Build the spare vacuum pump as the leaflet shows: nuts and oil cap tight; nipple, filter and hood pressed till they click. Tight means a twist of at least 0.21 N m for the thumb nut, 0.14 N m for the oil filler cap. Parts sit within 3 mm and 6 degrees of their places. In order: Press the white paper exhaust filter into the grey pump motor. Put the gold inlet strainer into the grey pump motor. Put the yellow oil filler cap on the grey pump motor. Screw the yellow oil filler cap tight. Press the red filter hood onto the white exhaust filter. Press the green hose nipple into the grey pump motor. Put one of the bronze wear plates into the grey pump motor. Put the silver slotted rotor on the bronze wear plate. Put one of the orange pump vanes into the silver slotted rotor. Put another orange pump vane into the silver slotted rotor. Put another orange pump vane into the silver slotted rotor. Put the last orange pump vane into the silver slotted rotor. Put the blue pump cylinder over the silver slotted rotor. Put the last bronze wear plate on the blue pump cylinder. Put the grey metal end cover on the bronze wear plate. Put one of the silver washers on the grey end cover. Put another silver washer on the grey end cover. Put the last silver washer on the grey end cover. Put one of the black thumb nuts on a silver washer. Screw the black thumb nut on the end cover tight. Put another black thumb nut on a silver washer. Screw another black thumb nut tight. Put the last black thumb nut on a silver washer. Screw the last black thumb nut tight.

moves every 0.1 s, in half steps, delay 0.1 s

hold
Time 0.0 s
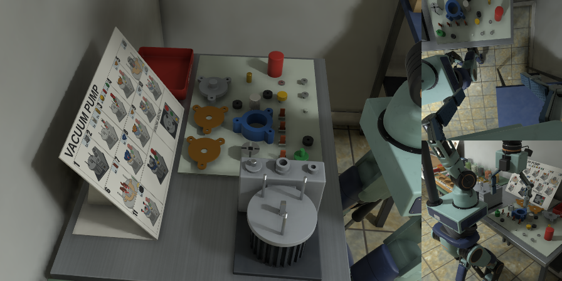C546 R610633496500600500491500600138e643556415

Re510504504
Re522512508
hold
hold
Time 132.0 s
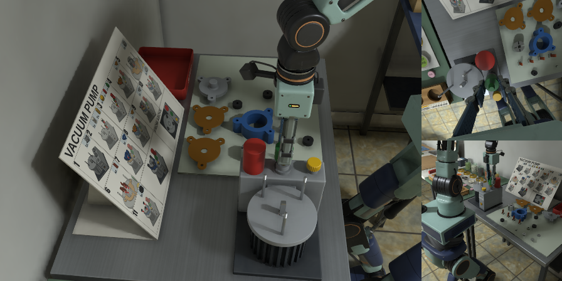C546 R531667397500600500509500600035e605550411

R502508501
R501508498
R501506498
R500506500
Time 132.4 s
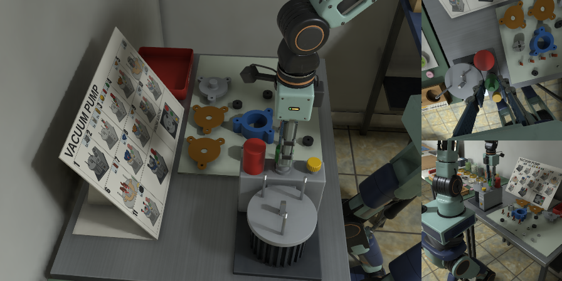C546 R532669397500600500510500600035e604550411

R500508503
R502510501
R500508500
R498506499
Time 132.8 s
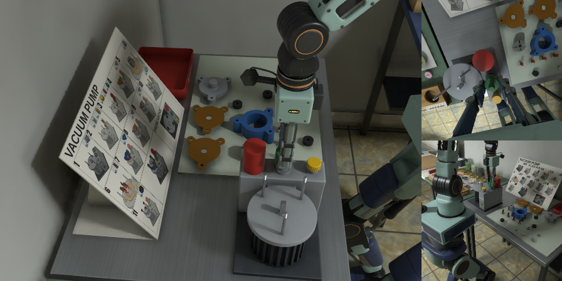C546 R532670398500600500510500600035e603550411

R500508500
R500510500
R500508500
R501508498
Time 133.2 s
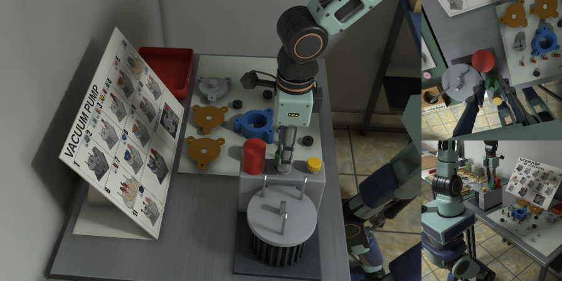C546 R532672398500600500510500600035e602550411

R501508498
R500508500
R500508500
R500508500
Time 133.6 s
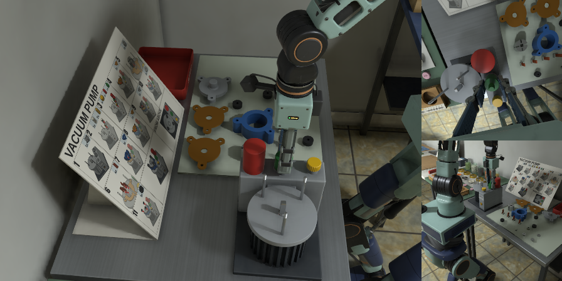C546 R532674397500600500509500600035e601551410

hold
hold
R500504500
R500502500
R500500500
hold
R500498500
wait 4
R500498500500500500514
hold
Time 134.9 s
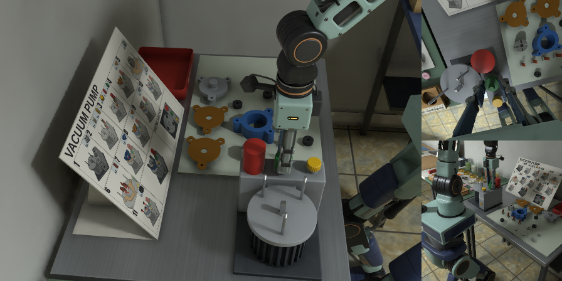C546 R532674397500600500510500600035e601551410

hold
hold
hold
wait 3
R499492502
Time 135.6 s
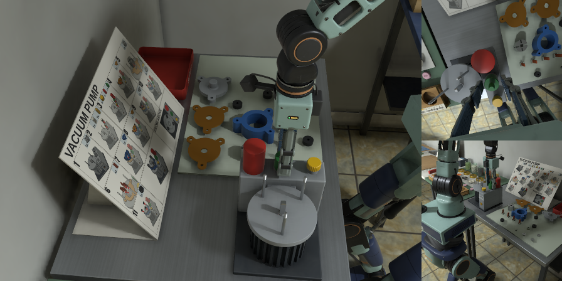C546 R532673397500600500510500600049e601551410

R499484502
R500472500
R501462498
R500448500
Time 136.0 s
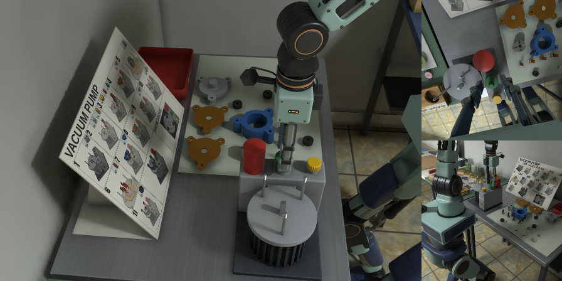C546 R532667397500600500510500600049e605550411

R499440504500498500505
R491446513500490500500
R482458521501482498505
R472474529501474498500
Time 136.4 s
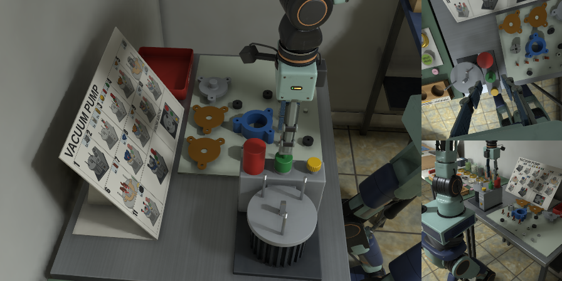C546 R530656400500600500502500600054e609549413

R470490532500470500504
R467500535500468500500
R467504538500468500504
R467506538500466500500
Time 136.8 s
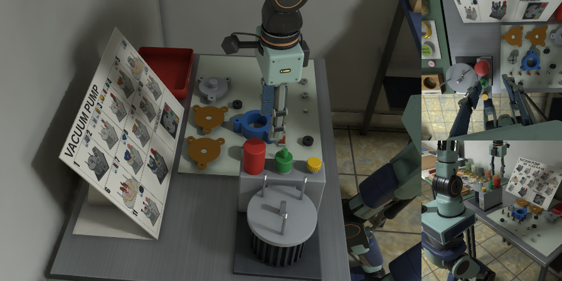C546 R523655407501600500479501598062e603550414

R464506538500466500504
R464506538502468501500
R466506536502468501503
R467508535502466501500
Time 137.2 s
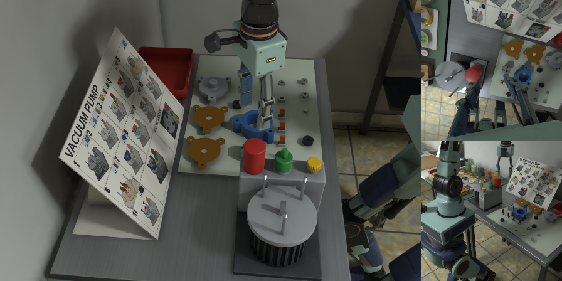C546 R515656416501600500454500589068e596552415

R467512535500466500504
R470516532500468500500
R469522529502468501504
R469526526500468503500
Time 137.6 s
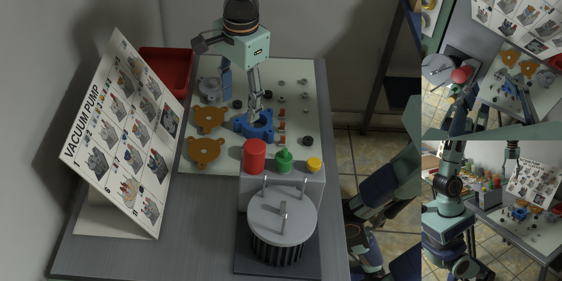C546 R508660423501600500433500574076e589555417

R470528525499468502504
R472532523500466500500
R472536520502466501503
R470538522502468501500
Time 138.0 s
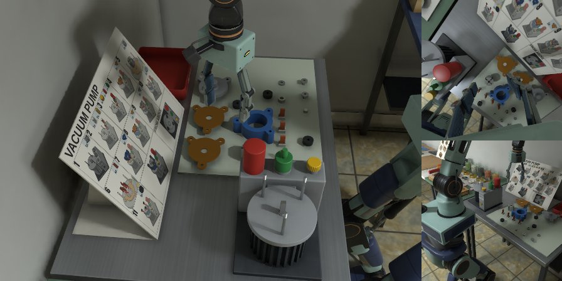C546 R503666427501600500418501558082e583558419

R470536525500468500504
R470536525499466502500e467524511
R472536523499468502504
R474536520502468501500
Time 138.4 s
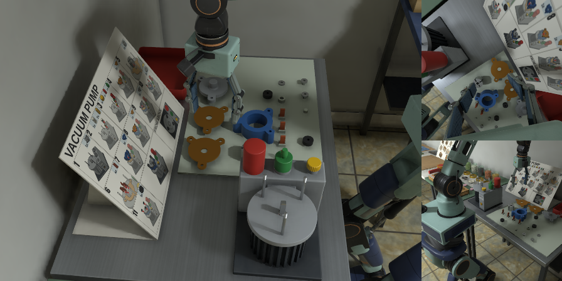C546 R496675433501600500405501532090e573565423

R474538520502468501503
R479546518500472500500
R483554514499476502500
R486568509500486503500
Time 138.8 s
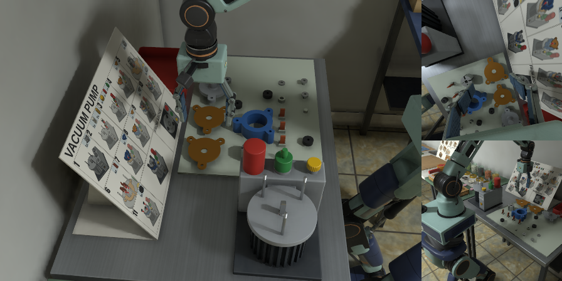C546 R491685437501600500401501511093e566572427

R493578502
R497580497
R498570499
R500556500
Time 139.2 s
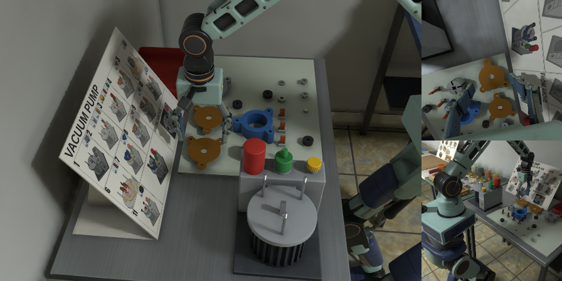C546 R490702437501600500400501509093e559579428

R502542501
R502528501
R500518500
R500508500
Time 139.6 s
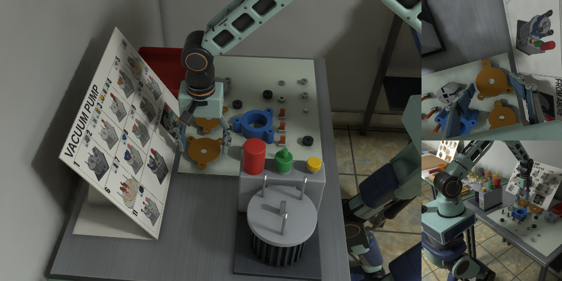C546 R490709437500600500400500510093e556582428

hold
hold
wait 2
R500500500500500500496
hold
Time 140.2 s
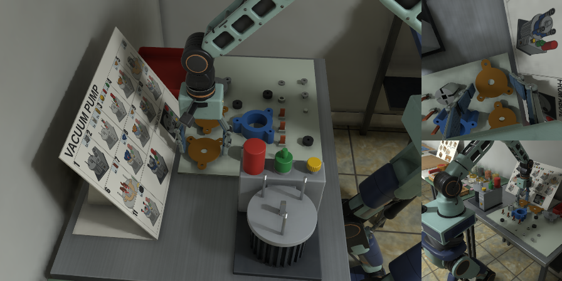C546 R490709437500600500400500510092e556582428

R500502500
hold
R502500501500500500497
R503500500
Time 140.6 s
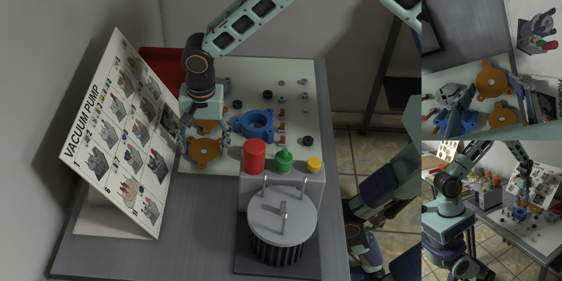C546 R490709437500600500400500509086e556582429

hold
hold
hold
R500500500500500500460
R500500500500500500460
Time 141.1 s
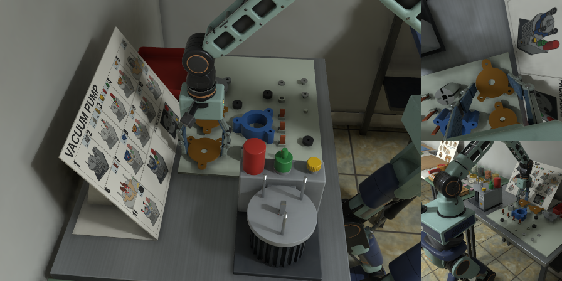C546 R490709437500600500400500509086e556582428

R500500500500500500460
R500500500500500500490
R500500500500500500490
R500500500500500500490
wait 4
R500492500
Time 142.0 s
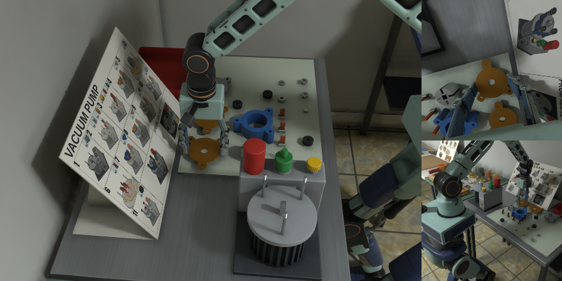C546 R490709437500600500400500510078e557582428

R502484501
R502470501
R500460500
R501444498
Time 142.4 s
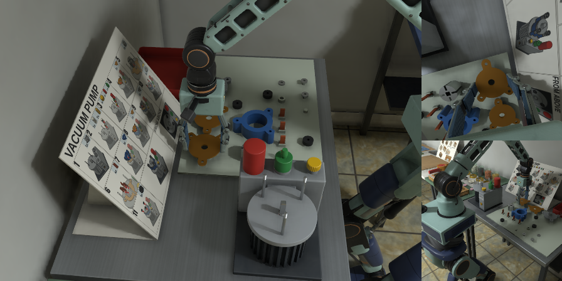C546 R490704437500600500400500509078e559579428

R503432497
R510424498
R515418498500500497500
R518414497
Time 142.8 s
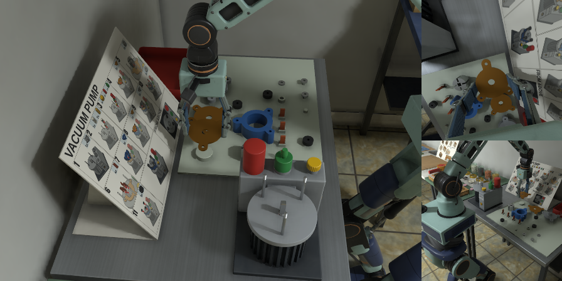C546 R492687437500600500400500509078e566571427

R518414497
R520412496
R519412493
R522412484
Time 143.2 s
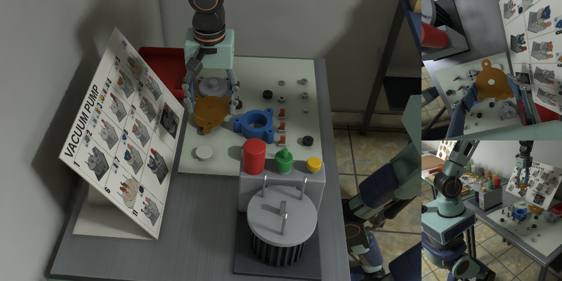C546 R497668436500600500400500510078e576563426

R527422473
R534444452
R538472435
R539488422
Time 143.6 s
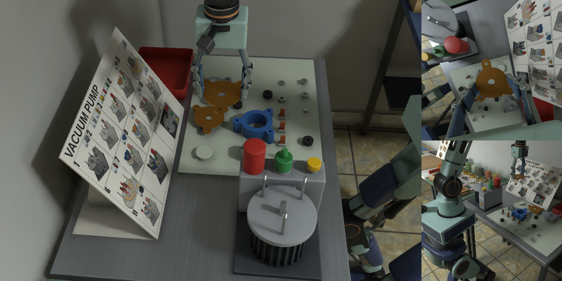C546 R503656428500600500400500510078e584558423

R539494419
R539496419
R537498421
R539500419
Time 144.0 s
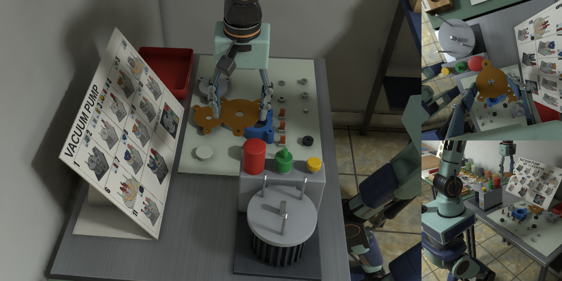C546 R511655410501600501400500510078e592554418

R540502421
R543502418
R543500418
R541502419
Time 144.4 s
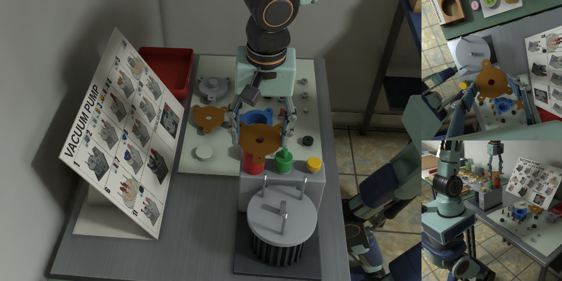C546 R520656393501600501400500510078e597552414

R540506424
R537512431
R530516444
R520526462
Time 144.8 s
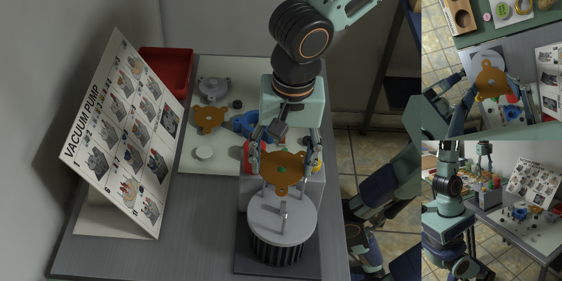C546 R529658375501600501400500510078e600551410

R510532479
R502526494
R498516499
R499508502
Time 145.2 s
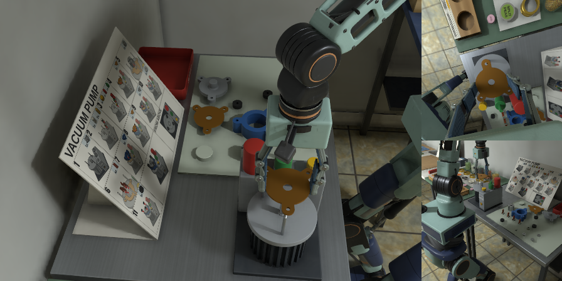C546 R530664373501600500400501509078e598552409

hold
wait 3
R500500500
R497502500
hold
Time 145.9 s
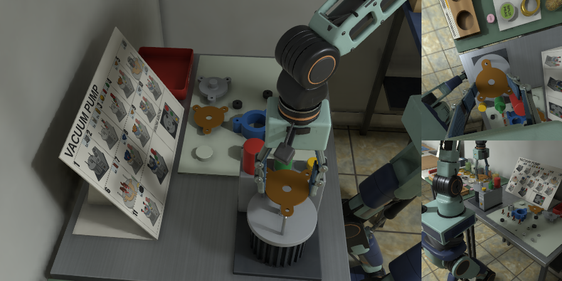C546 R530665373501600500400501510078e598552408

R499502502
hold
hold
R500500500
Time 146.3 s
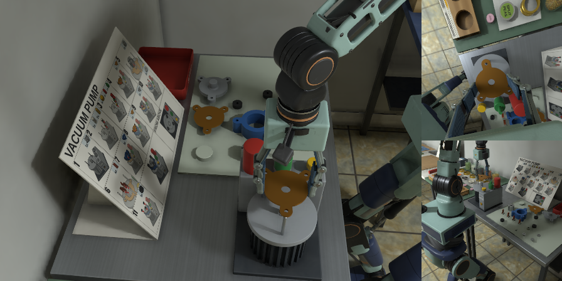C546 R530665373501600500400501510078e597552408

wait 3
R500500500
R498506499
R498510499
R498510499
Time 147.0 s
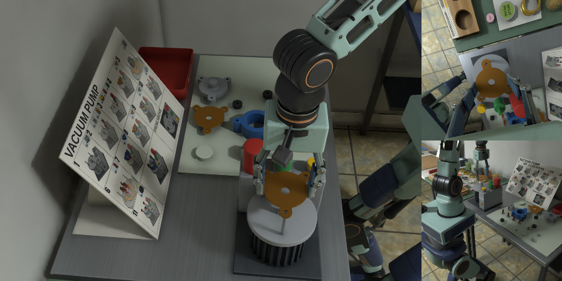C546 R529667373501600500400501509078e596553408

R500510500
R500510500
R500510500
R500508500
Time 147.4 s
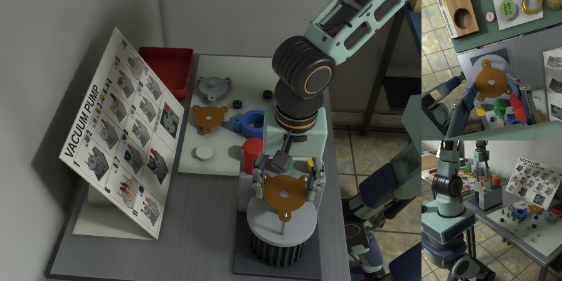C546 R529669373501600500400501510078e595553408

R499508502
R500498500
hold
hold
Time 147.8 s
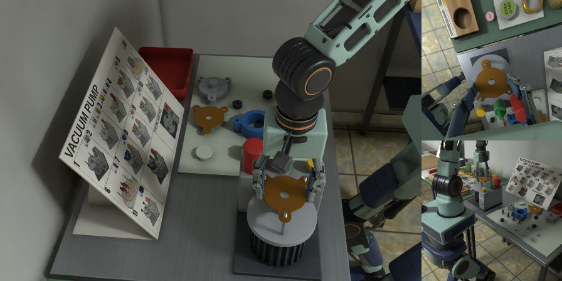C546 R529669373501600500400501510078e595553408

hold
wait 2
R499502502
R499506502
R500498500
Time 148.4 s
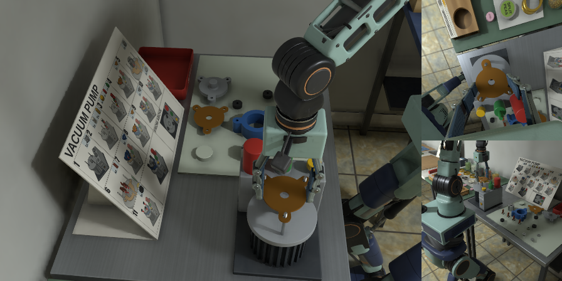C546 R529669373500600500400500509078e595553408

R499498502
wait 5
R500500500
R502500501
hold
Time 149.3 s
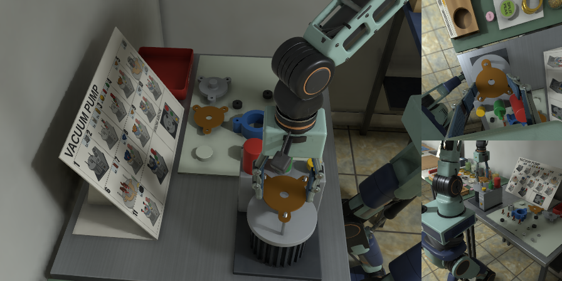C546 R529669373501600500400501510078e595553408

hold
R500502500
R500504500
R500508500
R500500500
